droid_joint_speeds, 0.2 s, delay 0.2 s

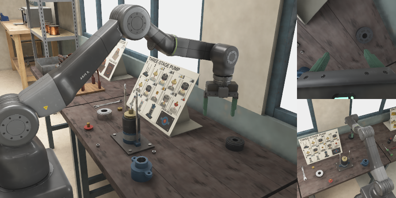R joints 1 63 39 1 78 -58, 761 -65 163, -1 0 -100, 84 -54 0, 94. Torso joints 472. Base. Camera 32 -769 606, 47 80 -37, 86 -51 0

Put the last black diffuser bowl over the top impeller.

[0.07, 0.70, -1.09, 0.04, 0.41, 0.09, 0.14, 0.000, 0.000, 0.000, 0.00]
